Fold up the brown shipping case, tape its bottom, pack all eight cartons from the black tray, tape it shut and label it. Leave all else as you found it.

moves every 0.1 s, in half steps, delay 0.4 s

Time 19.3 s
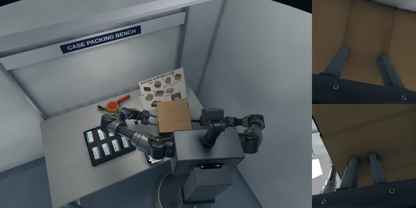C557 R575882461400501499501600499037e683835431 L506882460587550501499500600061e427803412

R490504500 L512502497
hold
hold
hold
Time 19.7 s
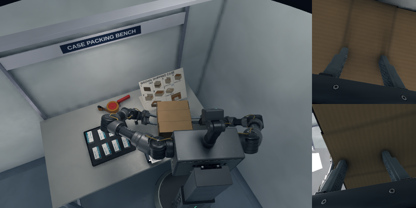C557 R575881461400500498500600500069e683835430 L506882461587550501498500600061e427803412

R488486503496500499500 L512486497496502499500
R489470507491500498500 L512468497491502496500
R493454512481498498500 L516454496482500492500
R495452514470494497500 L521454493472498488500
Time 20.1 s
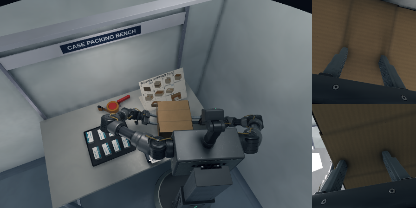C557 R575881461400499498499600500069e683836430 L507882461586550502497500600061e427803411

R499452515467492498500 L527454493468494485500
R502456516467492498500 L532456494467494483500
R506460517464492496500 L535460493467494483500
R511462518464492496500e507472513 L537462493467494483500
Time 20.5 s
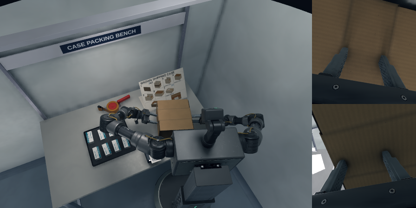C557 R575876463400500496500600491069e685831432 L507875461588548500495510599061e425801410

R512466516466492496500 L541466492467492483500
R514470515466494494500 L544470493469492483500
R518474514466494494500 L548474494469492481500e509522504
R520478514466492494500 L550476494469490481500e509524504
